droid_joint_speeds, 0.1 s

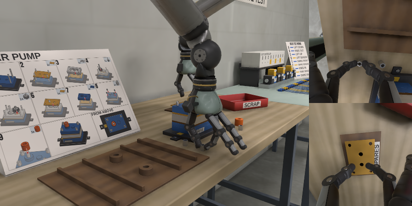R joints 83 19 -124 53 -56 15 -49, 644 -238 70, 0 1 -100, -100 1 0, 24, tips 0 -22 145, 23 103 129, 0 20 147, -23 102 129. L joints 75 25 -124 111 -56 -27 -8, 340 122 21, 0 1 -100, 100 -1 0, 8, tips 0 12 145, 23 -103 128, 0 -14 145, -23 -104 128. Torso joints 926. Base. Camera -32 738 287, 65 -73 -21, -75 -66 -1

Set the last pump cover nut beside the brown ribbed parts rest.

[0.00, 0.00, 0.00, 0.00, 0.00, 0.00, 0.00, 0.81, 0.000, 0.000, 0.000, 0.000, 0.000, 0.000, 0.000, 0.000, 0.000, 0.000, 0.000, 0.000, 0.00, 0.00, 0.00, 0.00, 0.00, 0.00, 0.00, 1.00, 0.000, 0.050, 0.019, 0.000, 0.000, 0.000, 0.000, -0.028, 0.010, 0.000, 0.000, 0.000, 0.000, 0.000, 0.000, 0.00]
